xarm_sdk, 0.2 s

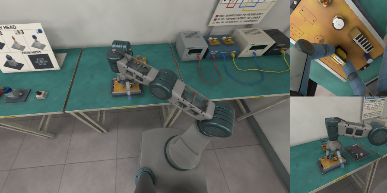R 438 302 58, 1 -1 -100, 17 -99 1, 26, tips 0 -23 158, 107 0 151, 0 22 157, -114 0 146. Camera 7 168 644, 50 4 -86, 7 -100 0
arm.set_servo_cartesian([438.2, 301.6, 58.5, 179.6, -0.5, 9.9])
arm.set_gripper_position(136)
arm.move_thumb(0.0, -22.6, 157.8)
arm.move_index(106.8, 0.0, 151.2)
arm.move_middle(0.0, 22.1, 157.2)
arm.move_ring(-114.3, 0.0, 146.5)

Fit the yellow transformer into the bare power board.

arm.set_servo_cartesian([438.2, 301.6, 57.9, 179.6, -0.5, 9.8])
arm.set_gripper_position(59)
arm.move_thumb(0.0, -17.4, 155.4)
arm.move_index(106.7, 0.0, 151.3)
arm.move_middle(0.0, 13.7, 153.7)
arm.move_ring(-114.5, 0.0, 146.1)
